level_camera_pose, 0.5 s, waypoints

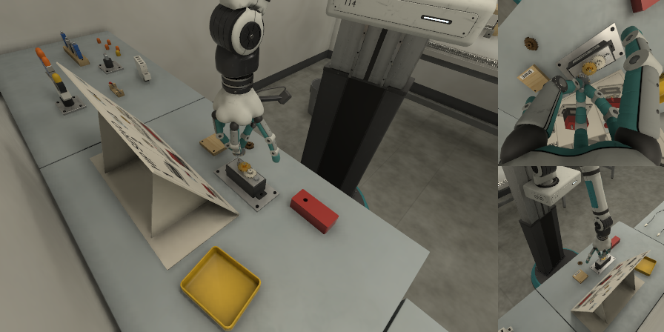R -14 398 443, 1 100 -1, -69 0 -72, 4, tips 0 -9 146, 89 -29 145, 6 9 146, -6 8 147, -90 -29 145. Base. Camera 1334, 2 73 69, 100 -3 0
R496599361501600499431500428004t500500500i500500500m500500500r500500500l500500500 B500500500

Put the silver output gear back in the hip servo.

R496603361501600499431500428003t500519487i501500500m490484488r511484487
